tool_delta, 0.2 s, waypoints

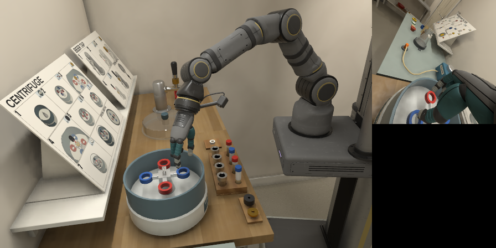R -38 387 545, -1 100 0, -51 -1 -86, 28, tips 13 11 105, 13 67 106, 5 36 62. Base. Camera 563, -4 47 88, 100 9 0

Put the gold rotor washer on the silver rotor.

R547488498501501514499t500500500i500500500m500500499 B500500500
